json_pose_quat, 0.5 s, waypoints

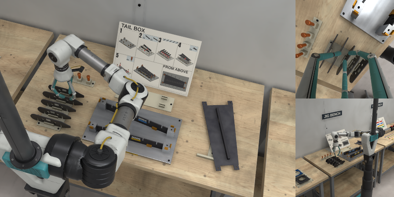R 473 137 100, -2 -1 -100, -100 -1 2, 28, tips 0 -20 199, 18 10 200, -18 10 199. Base. Camera -379 -410 1446, 57 11 -81, 27 -96 6
{"arm": {"position": [0.473, 0.137, 0.100], "rotation": [0.010, 0.710, -0.704, -0.003], "gripper": 0.028, "thumb": [0.000, -0.020, 0.199], "index": [0.018, 0.010, 0.200], "middle": [-0.018, 0.010, 0.199]}, "base": [0.000, 0.000, 0.000]}

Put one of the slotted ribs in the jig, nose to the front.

{"arm": {"position": [0.488, 0.190, 0.077], "rotation": [0.001, 0.707, -0.708, 0.001]}}
